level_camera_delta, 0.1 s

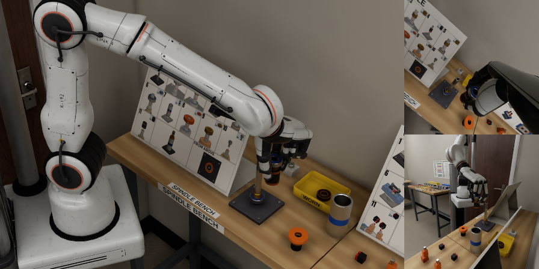R 180 883 1061, 2 100 3, 58 -3 81, 26, tips 21 41 177, 34 88 178, 9 89 178, -14 60 80, -31 60 72. Base. Camera 1078, 0 60 80, 100 -1 0

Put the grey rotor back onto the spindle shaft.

R489467532500500501486t501518495i498490497m500491497r500500500l501500500 B500500500
